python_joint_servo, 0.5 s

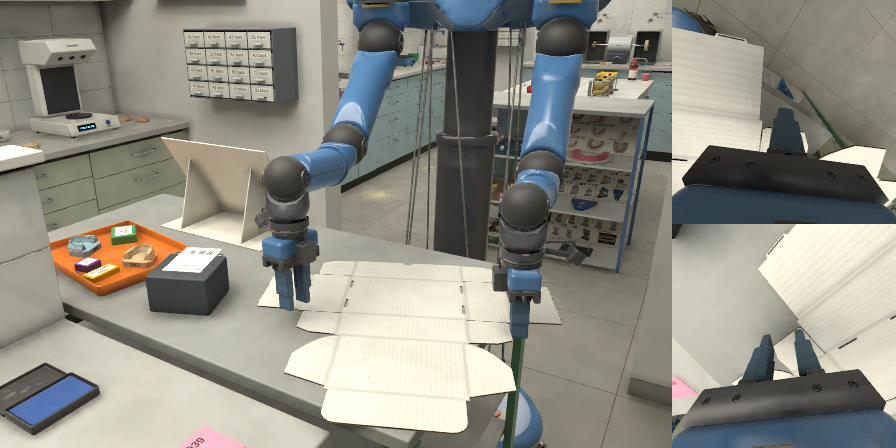R joints 3 51 48 3 -97 -68, 715 -235 39, 5 4 -100, -91 41 -3, 31. L joints -7 41 61 -3 -101 -76, 667 155 5, 3 5 -100, 99 13 4, 0. Torso joints 682. Base. Camera 1575 103 526, -90 -27 -35, -28 96 -2
right.servo_j([0.046, 0.893, 0.842, 0.044, -1.689, -1.193])
right.gripper.move(0.031)
left.servo_j([-0.123, 0.718, 1.067, -0.052, -1.758, -1.330])
left.gripper.move(0.000)
torso.move(0.682)
base.move(0.000, 0.000, 0.000)

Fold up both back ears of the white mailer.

right.servo_j([0.054, 0.903, 0.796, -0.009, -1.656, -0.517])
left.gripper.move(0.001)
